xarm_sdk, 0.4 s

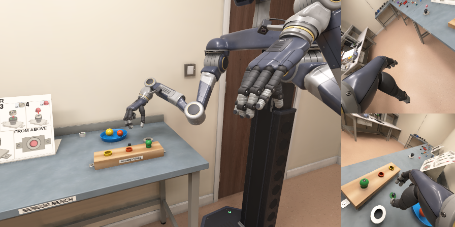R 507 -274 112, 10 28 -95, 96 23 17, 47, tips 15 16 125, 24 78 126, 6 78 126, -10 40 66, -22 40 59. L 396 337 333, 0 0 -100, -100 0 0, 96, tips 15 12 123, 21 -106 124, 4 -106 125, -13 -107 122, -28 -104 102. Base. Camera 737 610 439, -41 -86 -29, -90 43 -2
right.set_servo_cartesian([506.5, -274.3, 112.0, 170.0, -14.2, 106.0])
right.set_gripper_position(418)
right.move_thumb(14.9, 16.0, 124.8)
right.move_index(24.1, 78.1, 125.8)
right.move_middle(6.5, 78.3, 125.9)
right.move_ring(-9.7, 40.3, 66.1)
right.move_little(-21.7, 39.6, 59.4)
left.set_servo_cartesian([395.5, 336.9, 333.5, 179.9, -0.1, -90.0])
left.set_gripper_position(850)
left.move_thumb(15.1, 12.0, 123.1)
left.move_index(21.1, -105.7, 124.2)
left.move_middle(4.0, -106.2, 125.3)
left.move_ring(-12.5, -106.9, 121.5)
left.move_little(-28.1, -104.4, 102.2)
base.move(0.0, 0.0, 0.0)

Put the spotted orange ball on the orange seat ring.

right.set_servo_cartesian([517.1, -306.2, 112.2, 168.3, -0.6, 115.4])
right.set_gripper_position(416)
right.move_thumb(14.9, 16.3, 124.8)
right.move_index(24.0, 78.4, 125.8)
right.move_middle(6.4, 78.3, 125.8)
right.move_little(-21.4, 39.6, 58.7)
base.move(0.2, 0.0, 0.0)
